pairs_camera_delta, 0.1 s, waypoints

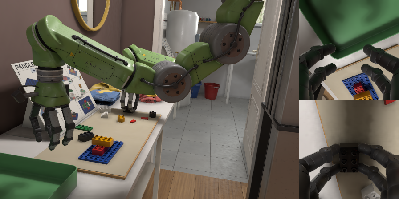R -93 39 1345, -6 96 26, -32 23 -92, 26, tips 18 -20 146, 18 21 146, -18 21 146, -18 -21 146. L -245 98 708, -6 96 26, -76 -22 61, 42, tips 18 29 147, 18 -29 147, -18 -29 146, -18 29 147. Base. Camera 433, 6 -96 -26

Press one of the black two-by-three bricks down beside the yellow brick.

R: position x=-1 y=-20 z=-26 rotation rx=-0.2 ry=-0.7 rz=+0.1 grip=-15 thumb thumb_x=+0 thumb_y=+26 thumb_z=-12 index index_x=+0 index_y=-37 index_z=-20 middle middle_x=+0 middle_y=-36 middle_z=-19 ring ring_x=+0 ring_y=+36 ring_z=-20 | L: position x=+0 y=+0 z=+0 rotation rx=-0.1 ry=-0.1 rz=-0.2 grip=-1 thumb thumb_x=+0 thumb_y=+0 thumb_z=+0 index index_x=+0 index_y=+1 index_z=+0 middle middle_x=+0 middle_y=+0 middle_z=+0 ring ring_x=+0 ring_y=+0 ring_z=+0 | base forward=+0 left=+0 turn_left=+0.0
